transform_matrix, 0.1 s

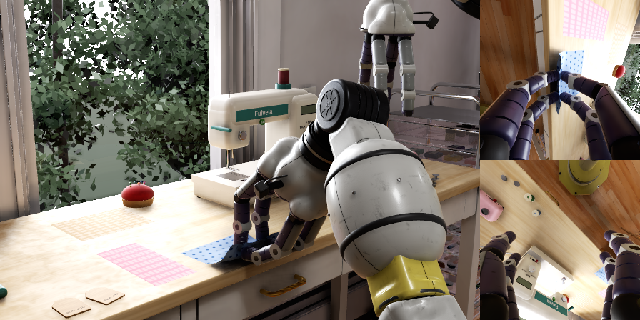R 571 0 1016, 0 0 -100, -48 88 0, 202, tips 29 -117 235, 29 116 235, -29 116 235, -29 -116 235. L 653 472 801, 58 -17 -80, 76 -22 60, 0, tips 30 11 236, 29 -14 236, -29 -13 235, -29 11 235. Camera 138 1418 1209, 49 -84 -23, -86 -50 0
right matrix: -0.879 -0.478 -0.001 0.571 -0.478 0.879 -0.004 0.000 0.003 -0.004 -1.000 1.016; gripper: 0.202; thumb: 0.029 -0.117 0.235; index: 0.029 0.116 0.235; middle: -0.029 0.116 0.235; ring: -0.029 -0.116 0.235
left matrix: 0.279 0.765 0.581 0.653 0.960 -0.222 -0.169 0.472 0.000 0.605 -0.796 0.801; gripper: 0.000; thumb: 0.030 0.011 0.236; index: 0.029 -0.014 0.236; middle: -0.029 -0.013 0.235; ring: -0.029 0.011 0.235

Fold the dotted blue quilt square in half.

right matrix: -0.879 -0.477 0.000 0.571 -0.477 0.879 0.000 0.000 0.000 0.000 -1.000 1.016
left matrix: 0.278 0.820 0.501 0.661 0.960 -0.235 -0.149 0.471 -0.005 0.523 -0.853 0.807; thumb: 0.030 0.002 0.232; index: 0.029 0.001 0.230; middle: -0.029 -0.001 0.230; ring: -0.029 0.000 0.231
